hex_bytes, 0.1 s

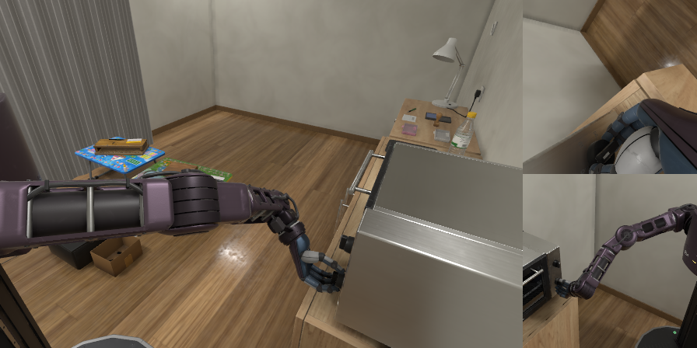R 172 476 397, 88 0 -48, -17 93 -32, 24, tips 13 20 104, 17 57 105, 3 56 105, -10 51 102, -23 53 92. Camera 1310, 2 50 86, 100 -4 0

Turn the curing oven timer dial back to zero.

7FA7F98018087ED7EBE59800800800800800800800800800800800800800800800
